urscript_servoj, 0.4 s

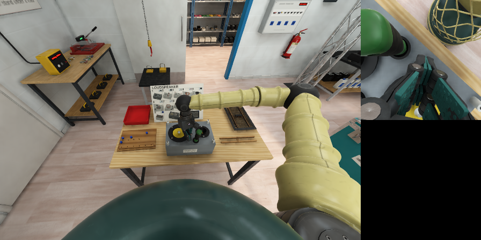R joints 89 41 80 123 -85 -88 -122, 536 -88 169, -20 -9 -98, -40 92 0, 0. Torso joints 754. Base. Head -5 48. Camera 129 -8 781, 67 -6 -74, -9 -100 0
servoj([1.5599, 0.7091, 1.3927, 2.1494, -1.4911, -1.5368, -2.1210])
rq_move(255)
set_torso([0.754])
set_base([0.000, 0.000, 0.0000])
set_head([-0.0873, 0.8385])

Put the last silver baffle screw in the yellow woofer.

servoj([1.5642, 0.7088, 1.3937, 2.1496, -1.4864, -1.5381, -2.1207])
set_base([0.000, 0.000, 0.0002])
set_head([-0.0862, 0.8383])
